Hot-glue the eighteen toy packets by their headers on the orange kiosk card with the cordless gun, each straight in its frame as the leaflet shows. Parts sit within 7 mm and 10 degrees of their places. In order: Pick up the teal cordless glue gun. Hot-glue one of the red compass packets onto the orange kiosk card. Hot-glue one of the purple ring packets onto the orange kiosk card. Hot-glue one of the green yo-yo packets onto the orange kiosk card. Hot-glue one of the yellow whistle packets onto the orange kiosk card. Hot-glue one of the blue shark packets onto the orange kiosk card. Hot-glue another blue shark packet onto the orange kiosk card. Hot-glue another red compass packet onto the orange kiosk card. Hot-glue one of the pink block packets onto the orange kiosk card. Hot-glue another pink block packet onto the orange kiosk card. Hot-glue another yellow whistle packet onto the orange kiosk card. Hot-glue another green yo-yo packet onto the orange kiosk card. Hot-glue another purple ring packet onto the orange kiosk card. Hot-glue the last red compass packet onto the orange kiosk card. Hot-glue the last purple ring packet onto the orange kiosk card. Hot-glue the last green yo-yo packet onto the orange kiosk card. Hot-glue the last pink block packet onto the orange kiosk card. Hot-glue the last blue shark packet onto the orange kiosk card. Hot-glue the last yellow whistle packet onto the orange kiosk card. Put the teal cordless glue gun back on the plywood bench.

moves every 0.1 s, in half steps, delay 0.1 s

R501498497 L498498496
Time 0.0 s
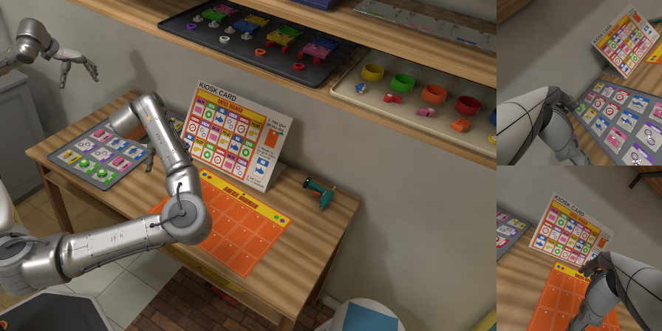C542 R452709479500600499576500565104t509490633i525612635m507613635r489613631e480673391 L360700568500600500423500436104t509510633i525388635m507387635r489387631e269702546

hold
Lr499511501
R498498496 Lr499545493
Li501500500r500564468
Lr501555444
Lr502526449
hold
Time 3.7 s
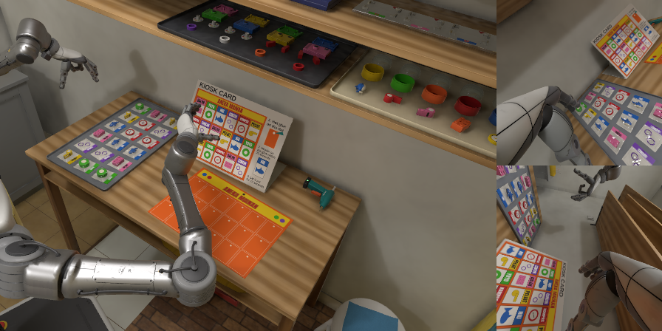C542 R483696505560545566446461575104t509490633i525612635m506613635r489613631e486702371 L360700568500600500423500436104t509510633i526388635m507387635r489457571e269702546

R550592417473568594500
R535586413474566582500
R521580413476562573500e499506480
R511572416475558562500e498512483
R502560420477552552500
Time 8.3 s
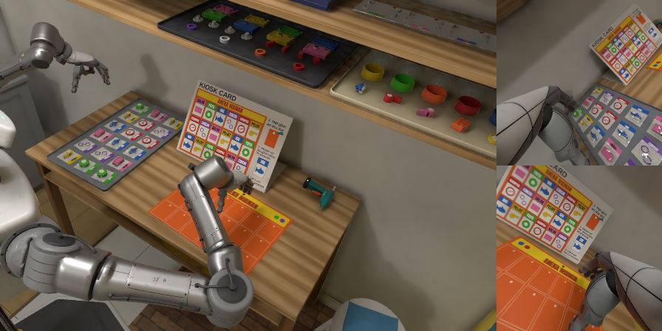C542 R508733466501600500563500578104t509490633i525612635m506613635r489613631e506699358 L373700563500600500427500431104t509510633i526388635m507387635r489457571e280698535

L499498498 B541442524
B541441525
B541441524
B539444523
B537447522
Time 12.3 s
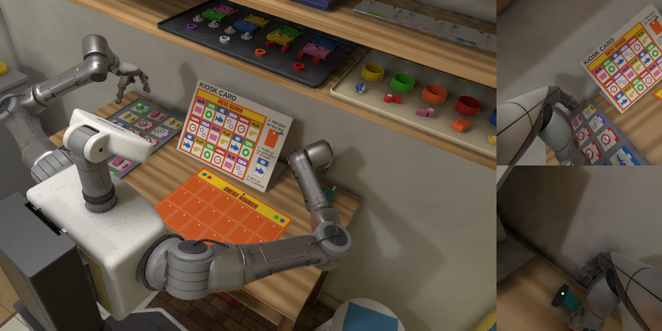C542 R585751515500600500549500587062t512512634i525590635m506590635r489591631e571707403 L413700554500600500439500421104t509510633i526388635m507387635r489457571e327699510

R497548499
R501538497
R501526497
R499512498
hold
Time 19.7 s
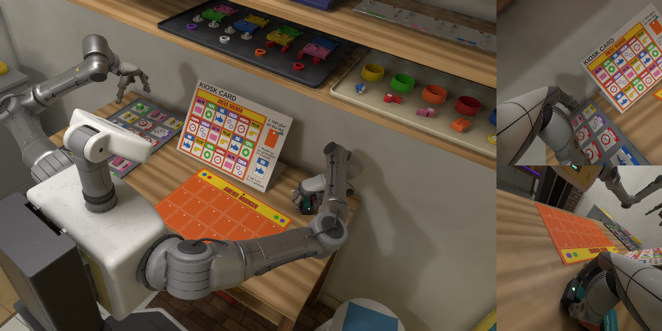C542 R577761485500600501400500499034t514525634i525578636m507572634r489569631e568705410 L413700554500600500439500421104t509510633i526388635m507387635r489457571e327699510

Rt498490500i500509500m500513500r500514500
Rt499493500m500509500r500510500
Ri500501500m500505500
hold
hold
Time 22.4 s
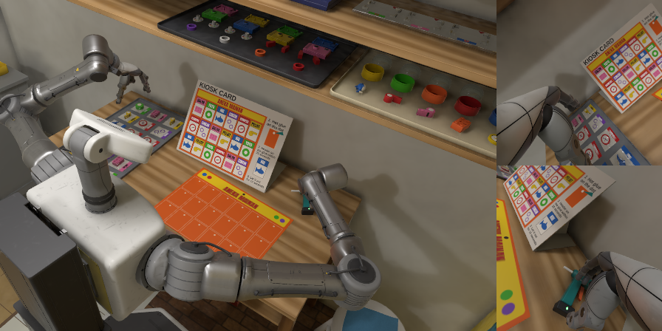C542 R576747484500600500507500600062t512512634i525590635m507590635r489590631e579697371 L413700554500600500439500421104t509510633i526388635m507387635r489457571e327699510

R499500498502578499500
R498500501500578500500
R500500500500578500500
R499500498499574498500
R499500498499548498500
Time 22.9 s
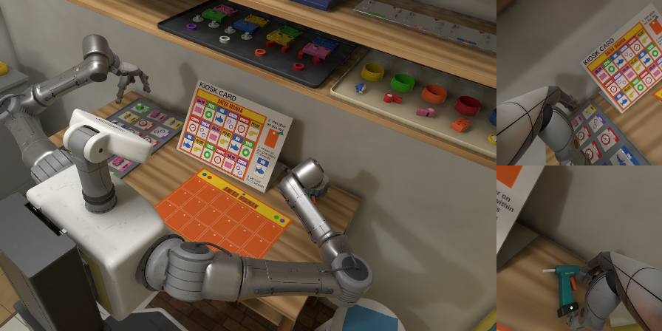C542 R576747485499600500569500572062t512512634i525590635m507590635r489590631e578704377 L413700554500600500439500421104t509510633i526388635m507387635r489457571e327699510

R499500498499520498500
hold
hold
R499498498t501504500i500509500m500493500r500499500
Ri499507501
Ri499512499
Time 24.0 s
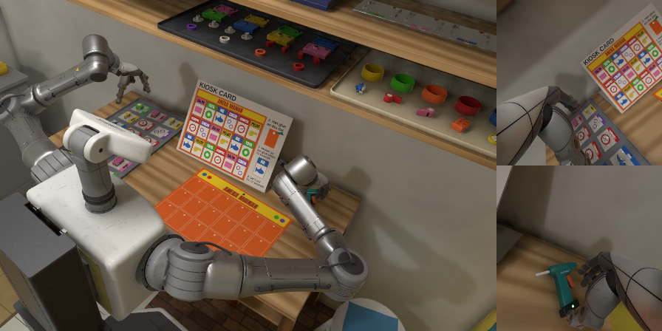C542 R576747485500600500579500561064t513516634i524608635m507583635r489589632e577706382 L413700554500600500439500421104t509510633i526388635m507387635r489457571e327699510

hold
Ri500504499
Ri500505498
hold
Ri500503499
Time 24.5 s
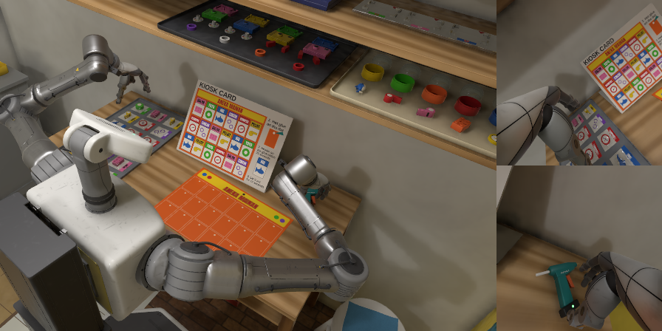C542 R576747485500600500579500561068t513516634i525617633m507583635r489589632e577706382 L413700554500600500439500421104t509510633i526388635m507387635r489457571e327699510

R499500498499508498500i500501500
R500500500499514498500
R501500502496522497500i500501499
R501502502495528498500
R501502502494534496500
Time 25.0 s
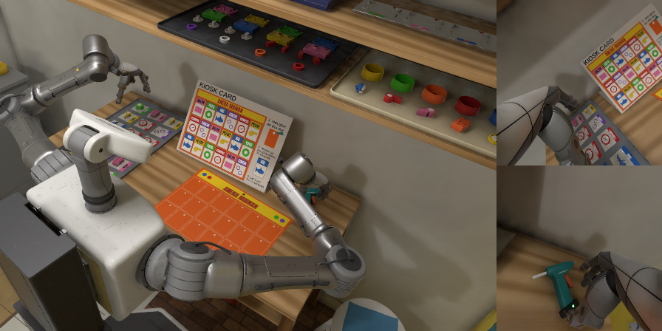C542 R576747485501600498586500552069t513516634i525619632m507583635r489589632e576707385 L413700554500600500439500421104t509510633i526388635m507387635r489457571e327699510

R501502502494534496500i500499501
R501500502494532496500i500497502
R501502502494530496500i500498501
R500502500495524498500i500502499
R502500499497518499500i500503499e491498527
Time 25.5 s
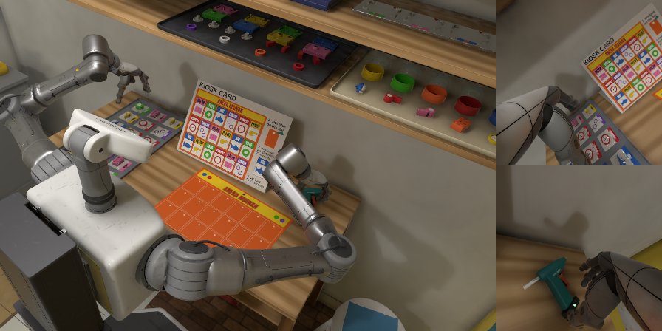C542 R577748486502600493597500526069t513516634i525618633m507583635r489589632e573709395 L413700554500600500439500421104t509510633i526388635m507387635r489457571e327699510

R499498498497510499500
R501498497
hold
hold
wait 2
R505520497500492500500
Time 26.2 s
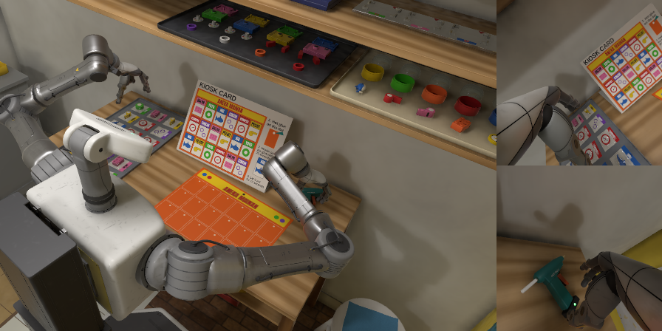C542 R577748486502600491598500520070t513516634i525621632m507583635r489589632e572709399 L413700554500600500439500421104t509510633i526388635m507387635r489457571e327699510

R507540496500484500500
R506550495
R503546496503494501500
R499540498
R499528498
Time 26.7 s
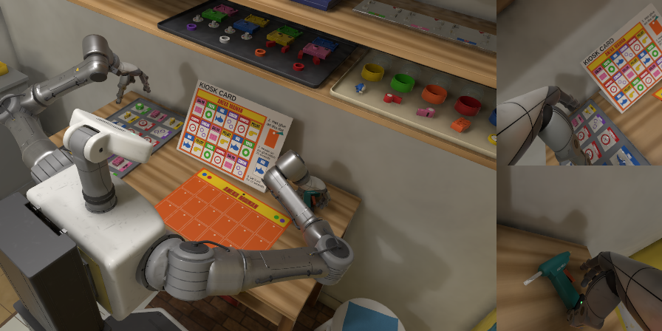C542 R578757486502600491596500527070t513516634i525621632m507583635r489589632e572713396 L413700554500600500439500421104t509510633i526388635m507387635r489457571e327699510

R500514496
R500504496
hold
hold
Rt502515501m500489501r500486500
Rt504523501m500483495r499488501
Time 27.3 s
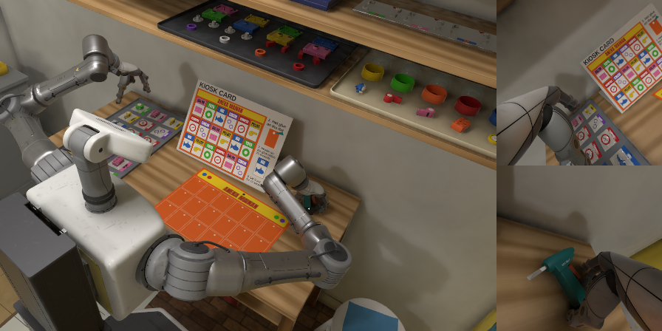C542 R578761486502600491596500527070t513516634i525621632m507583635r489589632e572715395 L413700554500600500439500421104t509510633i526388635m507387635r489457571e327699510

Rt504524500m499482493r498481496
R501502497t501506499m499482492r499482495
Rt502513498m499483491r500482494
Rt504523495m500484491r501483493
Rt507536490m500484490r501483492
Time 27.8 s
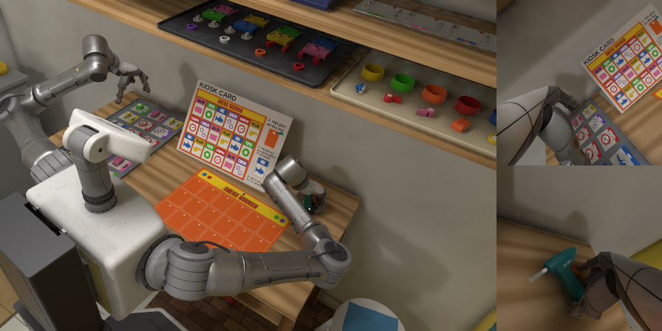C542 R578761486502600492596500527050t514527636i525621632m506565631r487569629e572715395 L413700554500600500439500421104t509510633i526388635m507387635r489457571e327699510

Rt507536490r501483492
Rt507537490
hold
hold
hold
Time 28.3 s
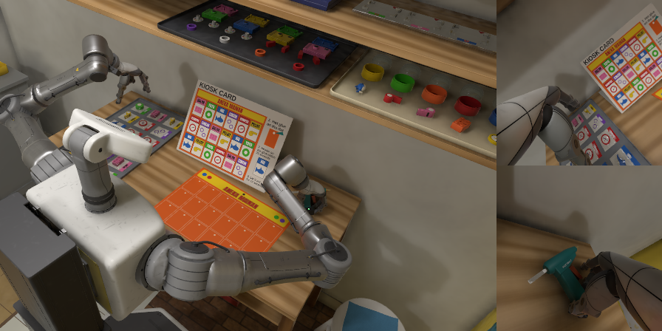C542 R578761486502600492596500527050t514527637i525621632m506565630r485567628e572715395 L412700554500600500439500421104t509510633i526388635m507387635r489457571e327699510

R501500497
R501494497
R501482497e503486505
R498466496e504480507
R488450490500504504500e504478504
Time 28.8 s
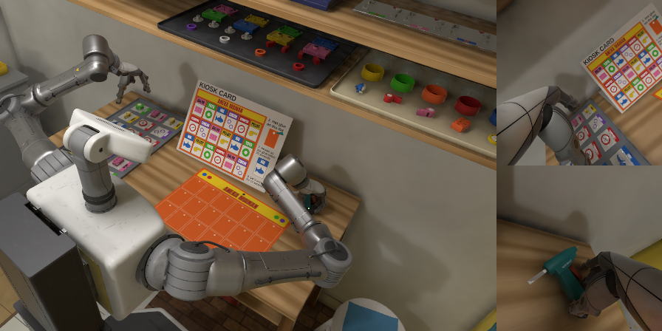C542 R578759486502600491596501527050t514527637i525621632m506565630r485566628e572714395 L413700554500600500439500421104t509510633i526388635m507387635r489457571e327699510

R476442483501506511500e507472501
R469434478500508522500e513452495
R463432476500512531500e516436492
R461428477503514537500e513444491
R456432480503516537500e508462494
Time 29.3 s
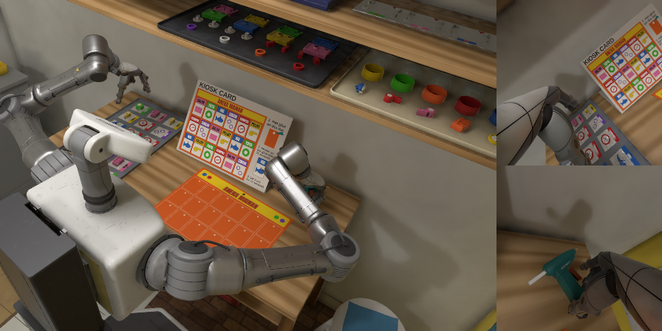C542 R571746482488599492597513522050t514527637i525621632m506565630r485566628e575704394 L413700554500600500439500421104t509510633i526388635m507387635r489457571e327699510

R448440481505514538500e503486496
R441446485505514538500e501494497
R435456490507514537500
R431462497507514537500
R427470501510514538500
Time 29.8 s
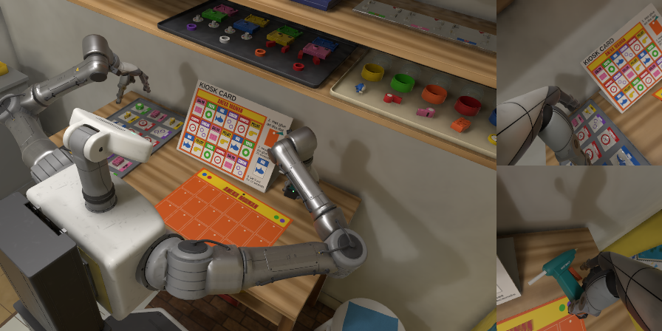C542 R556731479458591500590542511050t514527637i525621632m506565630r485566628e576699392 L413700554500600500439500421104t509510633i526388635m507387635r489457571e327698510

R426476504512514537500
R424484505514514536500
R420488507515514535500
R421496508517516534500
R421500513517516534500
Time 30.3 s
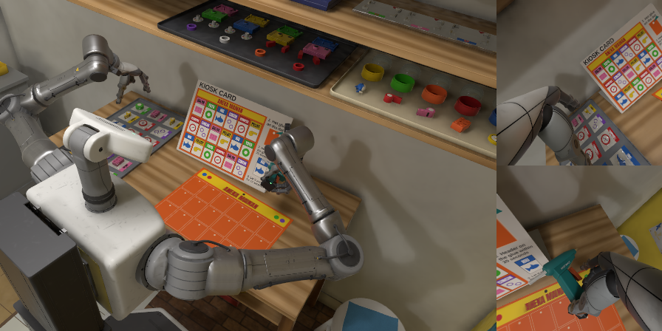C542 R536726482434573516575566506050t514527637i525621632m506565630r485566628e575705392 L413700554500600500439500421104t509510633i526388635m507387635r489457571e327699510

R421500513519514533500
R420500514521514532500
R420500514522514531500
R420500514524514530500
R417500513526514529500
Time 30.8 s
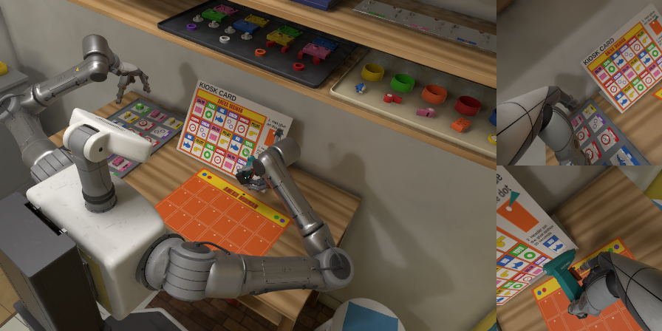C542 R516725487420549536555583510050t514527637i525621632m506565630r485566628e572718391 L413700554500600500439500421104t509510633i526388635m507387635r489457571e327698510

R419502512525516528500
R422502510524514526500
R428500509523512524500
R443498506521510519500
R457498504516508514500
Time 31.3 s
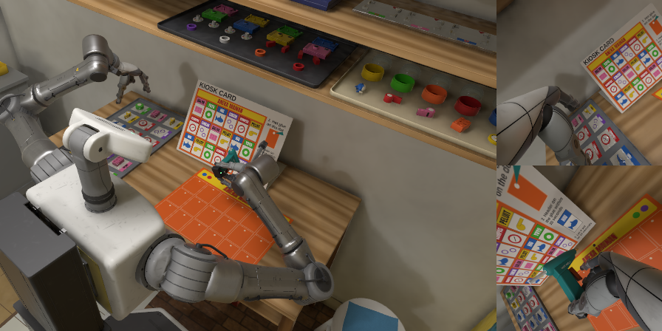C542 R496725491418521553538590523050t514527637i525621632m506565630r485566628e562737391 L413700554500600500439500421104t509510633i526388635m507387635r489457571e327698510

R478498500
R492498497504502504500
R501498497
hold
hold
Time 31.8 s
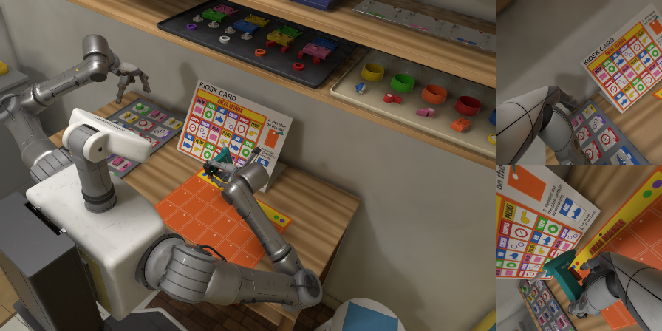C542 R490724492419512557533590528050t514527637i525621632m506565630r485566628e557744391 L413700554500600500439500421104t509510633i526388635m507387635r489457571e327698510

B495503499
B486507497
B474513495
B464519493
B456524492
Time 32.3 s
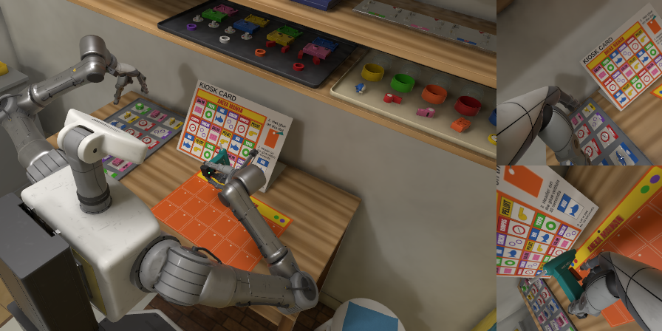C542 R486725490419511558533590528050t514527637i525621632m506565630r485566628e552744388 L409700552500600500438500421104t509510633i526388635m507387635r489457571e322699508

B449527490
B443530489
B440532488
B438533489
B439532489
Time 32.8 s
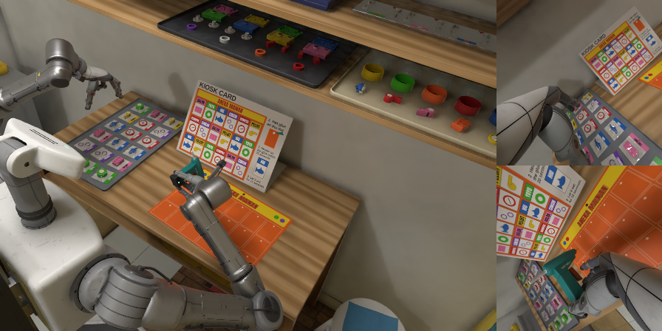C542 R462724475421511561534590527050t514527637i525621632m506565630r485566628e525744371 L387700540500600500436500424104t509510633i526388635m507387635r489457571e299698500

B441531489
B446529489
B453525491
B461520493
B470515495
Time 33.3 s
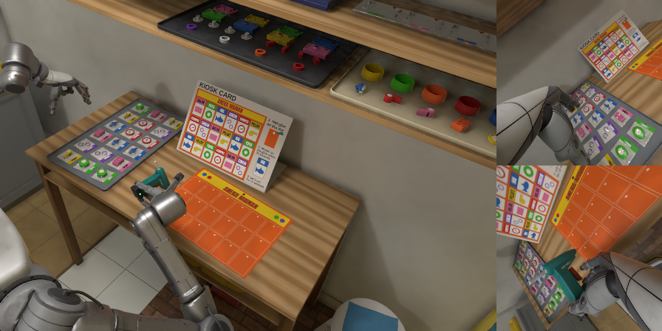C542 R435724460424512564535590525050t514527637i525621632m506565630r485566628e495745354 L363700528500600500433500426104t509510633i526388635m507387635r489457571e275698492

B481510496
B492505498
hold
hold
hold
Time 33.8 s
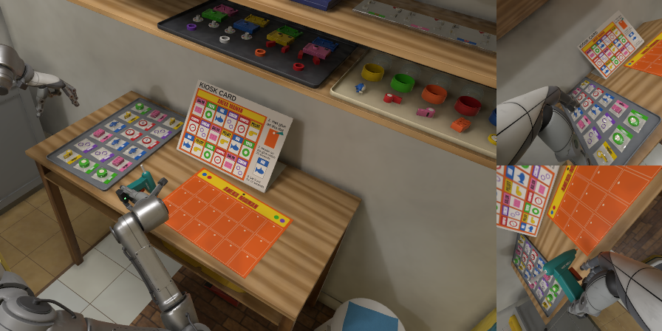C542 R428724456425511565535590525050t514527637i525621632m506565630r485566628e485745349 L356700525500600500432500427104t509510633i526388635m507387635r489457571e267698489

hold
hold
hold
hold
hold
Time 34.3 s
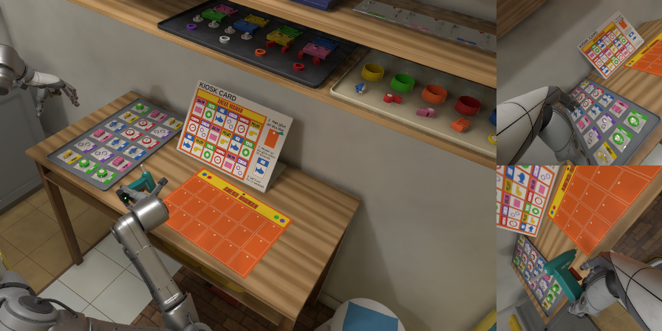C542 R428724456425512565535590525050t514527637i525621632m506565630r485566628e485744349 L356700525500600500432500427104t509510633i526388635m507387635r489457571e267698489

hold
R513502512 L511508512500498500500t501496501i500502501m500502500
R526510529 L525518532500496500500t501493501i500506501m500505500
R540516549 L541530551500494500500t502490501i500509501m500508500
R548520556 L549536562502494499500t502490500i500509500m500510500
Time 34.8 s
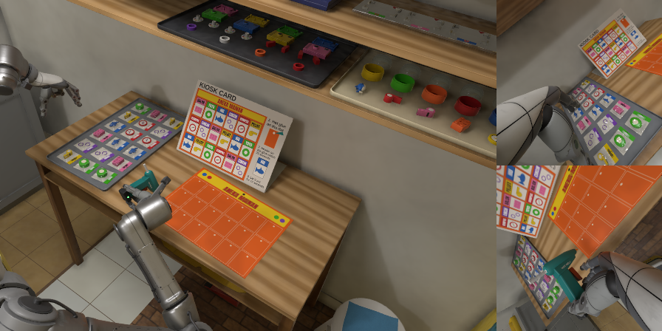C542 R430725459424511564535590525050t514527637i525621632m506565630r485566628e485744350 L358702528500600500433500426100t509506634i526391636m506389635r489457571e268698490

R552522559 L557544570504492498500t502491500i500503498m500511500
R557524559 L561548572504492498500t502491500m500511500
R555526555 L562548574504492498500t502490500i500502498m500511500
R549532549501502497500 L561548577504490498500t502490500i500506500m500511500
R529536530 L559550578504490498500t500497500i500509500m500505500
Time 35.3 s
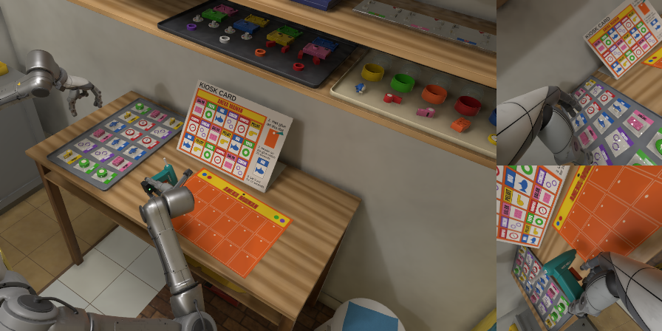C542 R443732475424511564535590525050t514527637i525621632m506565630r485566628e485742356 L373713546500600500438500422072t512491634i525400635m506406635r489457571e283703498

R511536512 L557550577504490498500t500497500i500511500m500505500
R500524500 L554550576504492498500t500497500i500501500m500502500
L556548575504492498500t501481497i499506500m500510498r500499498
L557548577504492498500t500500499i500502500m500501500r500499500
R501498497 L558550579504490498500t500495500i500505500m500503500
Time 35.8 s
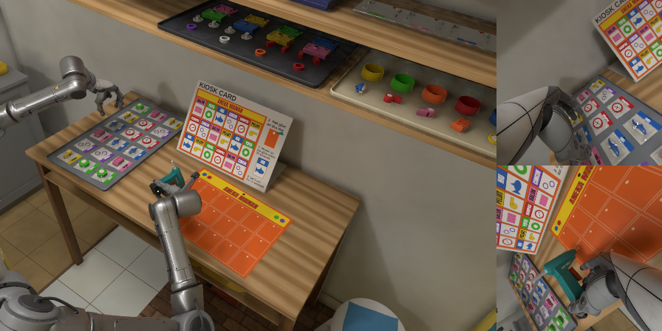C542 R447739479425512565536590525050t514527637i525621632m506565630r485566628e484744357 L387726566501600500444500417053t513482634i525410636m506415635r489457571e302710503

L560552579504490500500t499508501m500496501
L561552577504490500500t499504501
L558552571504492500500
L552552563506492499500
L540552547506494499500
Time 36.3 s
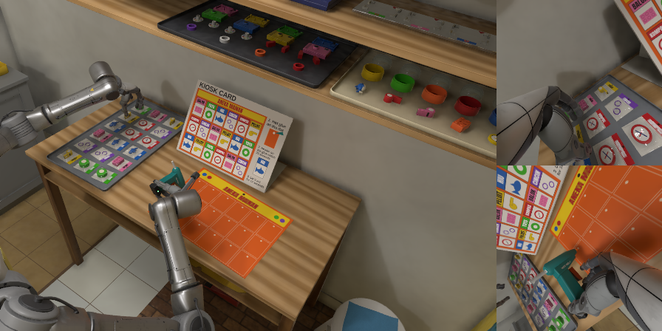C542 R447739479425512565536590525050t514527637i525621632m506565630r485566628e484744357 L402740586501600500451500413052t513483634i525415636m506415635r489456571e327712505

L524546530
L511528512504498498500
L504508503
hold
hold
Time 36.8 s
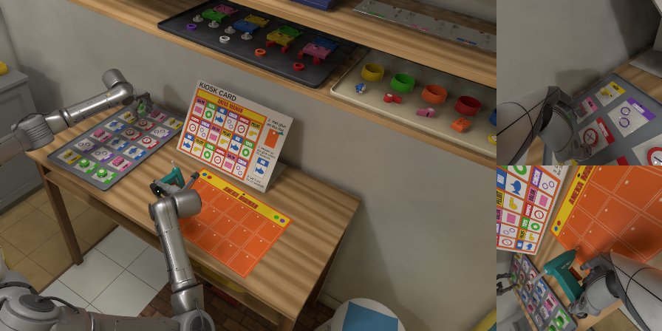C542 R447739479425512565536590525050t514527637i525621632m506565630r485566628e484744357 L408749594501600501453502412053t513484634i525415636m506414635r489456571e339712504

hold
hold
L500496496
L499494494
L499494494
hold
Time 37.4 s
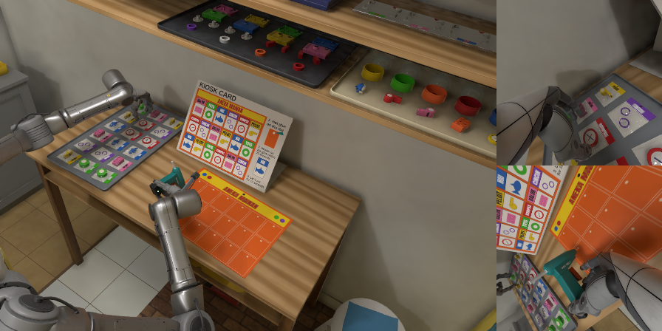C542 R447739479425512565536590525050t514527637i525621632m506565630r485566628e484744357 L409749594501600502453503412053t513484634i525415636m506414635r489456571e339712504

hold
R498502501506504504500 L497512499
R496506502513508507500 L494528501
R496510500515510508500 L495542503
R496510497516510510500 L496542502
R498510496515508508500 L498536501
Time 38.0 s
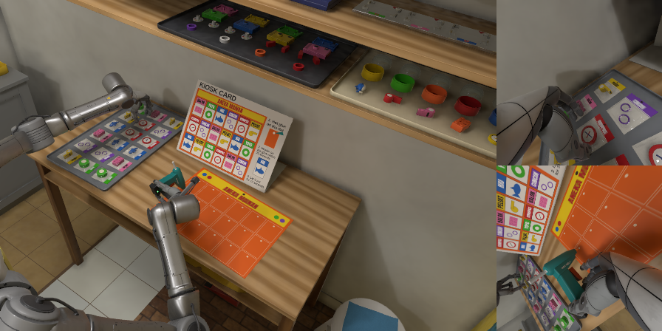C542 R447740480427505568534590529050t514527637i525621632m506565630r485566628e480749355 L408754595501600502453502412053t513484634i525415636m506414635r489456571e339714503

R500508496512506505500 L497524499501498502500
L499510498
R500498496503502501500
R498498496 L500500496
hold
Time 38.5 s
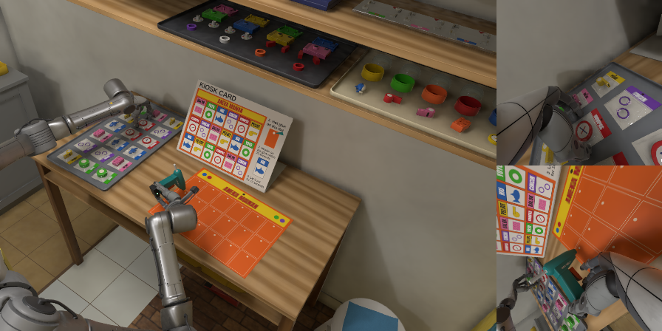C542 R447742480430497572531588535050t514527637i525621632m506565630r485566628e476755352 L408760596501600502454502411053t513484634i525415636m506414635r489456571e341716502

R499498498t503518495i499492503
Rt504520495i501492503
Rt504522495i501480506
Rt505530493i504479504
Rt507536492i504479504 Lt500500499
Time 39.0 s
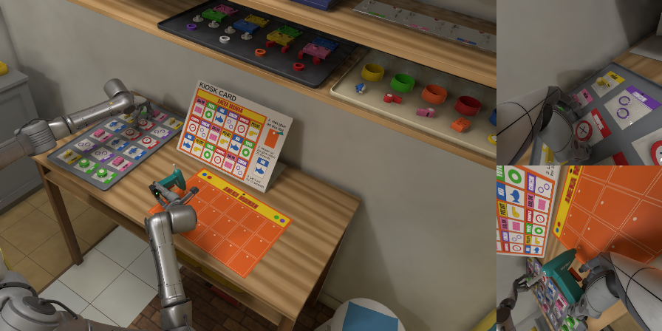C542 R447742480431496572531588535048t514523637i526611635m506562629r485563627e476755351 L408760596501600502454502411053t513484634i525415636m506414635r489456571e341716502

Rt507537491i501479501
Ri498480499m499487492
Rt507537491i497480499
Ri497480497
Ri498480496 Lt500500501
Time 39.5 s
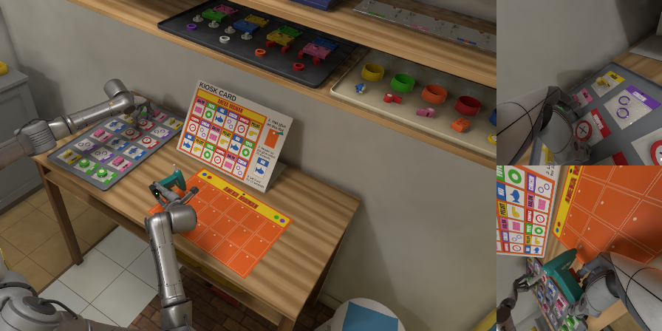C542 R447742480430496572531588535033t514524637i528583638m506563629r485563627e476755351 L408760596501600502454502411053t513484633i525415636m506414635r489456571e341716502

hold
Rt504521495i498484498
Rt505527494
Rt506532492i497486498 Lt500499500i500502500m500502500
Rt508542489m500490494r502488494 Lt501495500i500505500m500505500
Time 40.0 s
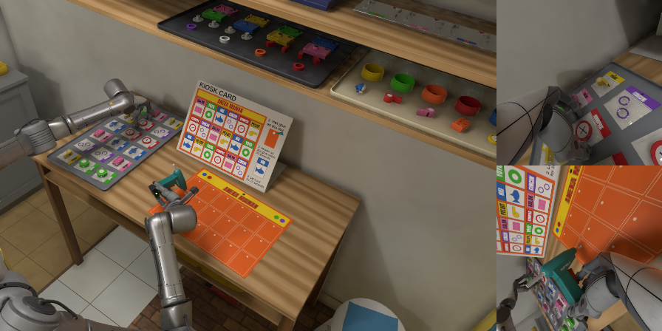C542 R447742480431496572531588535031t513521637i527575638m506560628r486562626e476755351 L408760596501600502454502411053t513484634i525415636m506414635r489456571e341716502

Rr502487493
Rt508542488 L498502496i500505500m500505500
Lt500499500i500501500m500501500
L499500498t500497500i500501500r500500499
L499496498r500500498
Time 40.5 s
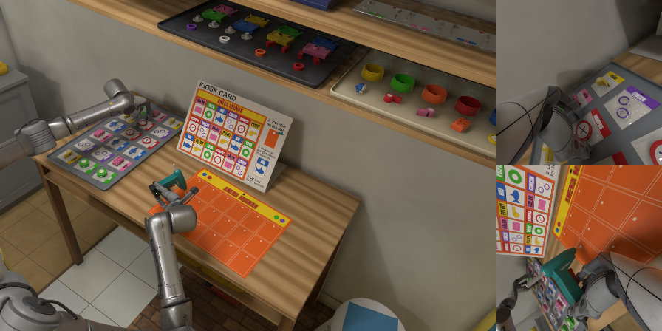C542 R447742480431496572531588535030t514522637i527575638m506561628r485562626e476755351 L408760595501600502454502411047t513482634i525419636m506419635r489456571e341716502

L498488496t500496500i500502500m500502500r500500497
L498474496
L500452496
L503436496t500496499r500500499
L500434496
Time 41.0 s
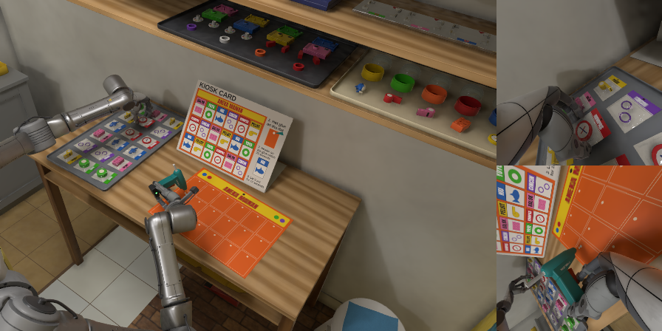C542 R447742480430497572531588535030t514522637i526575638m506561628r485562626e476755351 L408754596501600502454502411046t513482634i525420636m506419636r489456568e340715503

L500442496
L500464496
hold
L498496496
hold
Rt505525495i500508500
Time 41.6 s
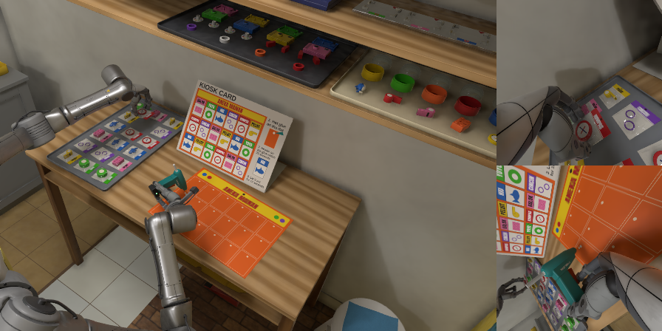C542 R447742480431497572531588535030t514522637i526575638m506561628r485562626e476755351 L408745596501600502454502411046t513482634i525419636m506419636r489456567e340710504

Rt507537490i501520500 L500496496
Rt508542488i500520500
Ri499520498
Rt508542487i499512498
Rt508542487i501505500
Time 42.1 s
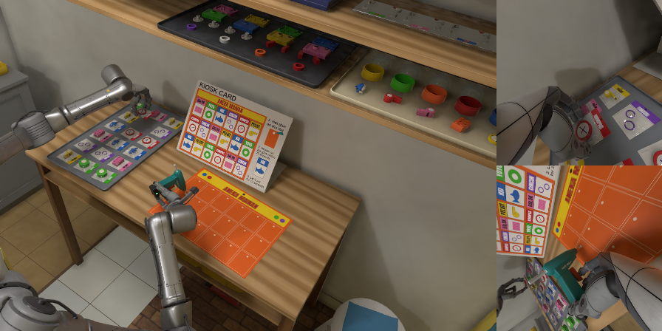C542 R447742480430497572531588535041t514525637i526600637m506564629r485564627e476755351 L408745595501600502454502411046t513482634i525419636m506419636r489456567e340710504

Rt508542486i501498501m500486492
Rt508542486i501498501
hold
hold
R501474497 L509492478500494500500
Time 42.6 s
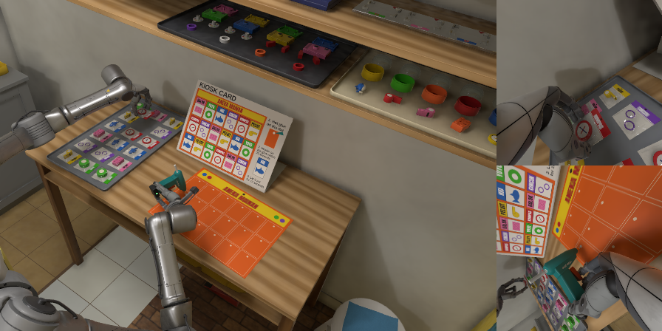C542 R447742480430497572531588535042t514526637i527602638m507565629r485564627e476755351 L408745595501600502454502411046t513482634i525419636m506419636r489456567e340710504

R504454494 L520490459500486500500e494512496
R520444477 L531492433500476500500
R540454460 L540494415500468500500
R557470444 L549496401500462500500
R567486437e535474435 L552496398500460500500
